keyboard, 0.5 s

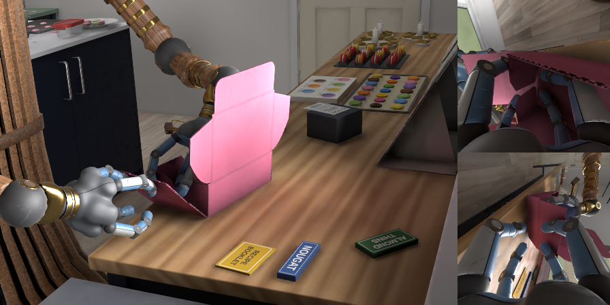R -215 544 1236, 57 35 75, 71 -67 -23, 50, tips 0 -35 179, 35 0 178, 0 35 179, -35 0 179. L -139 575 1349, -41 72 -55, -26 49 83, 70, tips 0 33 178, 59 4 181, 0 -57 180, -34 -2 179. Base. Camera 1411, -2 34 94, 100 5 0

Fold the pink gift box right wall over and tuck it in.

L> d4 r48 w4 i2 l1 x46 thumb 0 0 1 index -15 0 1 middle 0 16 0 ring -2 0 1
